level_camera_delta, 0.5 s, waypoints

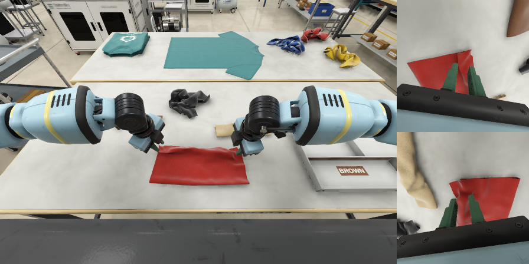R 141 473 296, -7 98 16, 19 18 -97, 24. L -146 473 310, 10 98 18, 44 -21 87, 21. Base. Head 0 52. Camera 1359, 0 79 62, 100 0 0

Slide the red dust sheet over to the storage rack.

R477493511492466496505 L519492470497448493505 E500500
